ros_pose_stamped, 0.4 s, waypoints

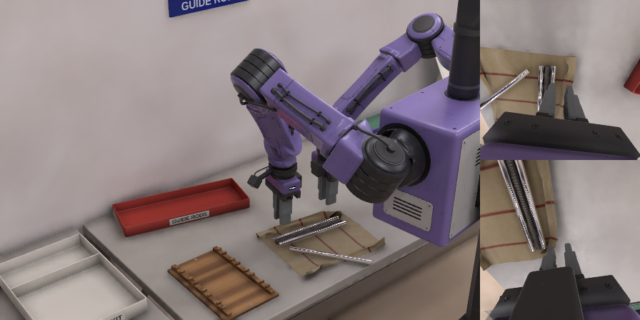R 433 -74 853, 1 0 -100, 97 -23 1, 21. L 450 82 856, 1 0 -100, 95 -32 1, 19. Base. Camera -582 1209 1815, 64 -61 -46, -70 -72 -2
right_pose: {position: {x: 0.4329, y: -0.0742, z: 0.8534}, orientation: {x: 0.786, y: 0.619, z: 0.005, w: 0.002}}
right_gripper: {position: 0.0205}
left_pose: {position: {x: 0.4503, y: 0.0816, z: 0.8560}, orientation: {x: 0.812, y: 0.584, z: 0.002, w: 0.004}}
left_gripper: {position: 0.0194}
base: {forward: 0.0000, left: 0.0000, turn_left: 0.000}

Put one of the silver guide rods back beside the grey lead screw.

right_pose: {position: {x: 0.4273, y: -0.1036, z: 0.8620}, orientation: {x: 0.785, y: 0.619, z: 0.004, w: 0.001}}
right_gripper: {position: 0.0221}
left_pose: {position: {x: 0.4046, y: 0.0821, z: 0.8698}, orientation: {x: 0.880, y: 0.476, z: -0.001, w: 0.002}}
base: {forward: 0.0001, left: 0.0000, turn_left: 0.000}
